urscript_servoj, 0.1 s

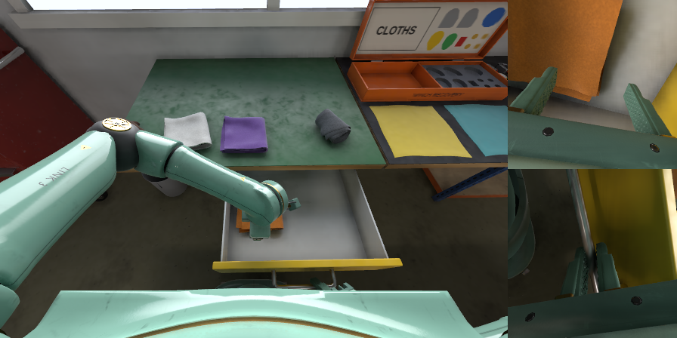R joints 26 61 -115 135 -31 -76 44, 171 -163 704, 57 38 -73, 79 1 62, 12. L joints 82 5 -113 108 88 -96 50, 335 -8 728, 11 7 -99, -99 1 -11, 81. Torso joints 259. Base. Head 0 57. Camera 169 -1 1279, 54 0 -84, 0 -100 0
servoj([0.4515, 1.0638, -2.0068, 2.3645, -0.5434, -1.3347, 0.7650]) # right
rq_move(228) # right
servoj([1.4371, 0.0930, -1.9668, 1.8870, 1.5333, -1.6745, 0.8786]) # left
rq_move(66) # left
set_torso([0.259])
set_base([0.000, 0.000, 0.0000])
set_head([0.0009, 0.9990])

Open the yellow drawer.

servoj([0.4464, 1.0590, -2.0047, 2.3633, -0.5519, -1.3320, 0.7814]) # right
rq_move(255) # right
servoj([1.4537, 0.1053, -1.9526, 1.9097, 1.5506, -1.6732, 0.8762]) # left
set_head([0.0037, 0.9974])
